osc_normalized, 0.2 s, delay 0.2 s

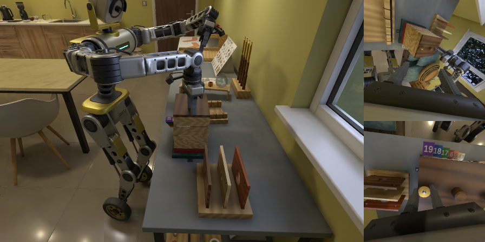R 493 -166 245, 1 1 -100, -56 83 0, 27. L 458 154 409, -3 -74 -67, 34 -64 69, 75. Base. Camera 662 -854 653, -24 80 -55, 96 29 0

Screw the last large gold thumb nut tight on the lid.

[0.003, 0.003, 0.000, 0.008, 0.012, -0.618, 1.00, -0.003, 0.002, 0.000, 0.000, 0.000, 0.000, -0.37, 0.000, 0.000, 0.000]
